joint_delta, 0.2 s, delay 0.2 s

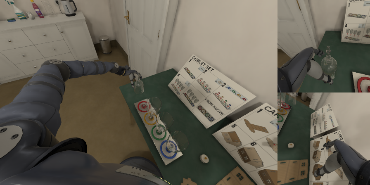R joints -48 47 68 129 86 -80 -17, 297 -460 251, 0 1 -100, 96 29 0, 92, tips 15 -7 124, 24 101 126, 6 100 126, -10 40 66, -21 39 59. L joints 76 45 -107 66 137 -25 -16, 648 232 92, -11 -49 -87, -98 21 0, 92, tips 15 7 125, 23 -100 126, 6 -100 126, -10 -40 66, -21 -39 60. Torso joints 744. Base. Head 20 51. Camera 121 26 669, 59 21 -78, 34 -94 0

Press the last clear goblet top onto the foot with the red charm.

R501502501499501499501501i499499500m500500500r500500500l500500500 L487488503495497512501495t500496501i500502500m500502500l500500500 B500500500 E499500
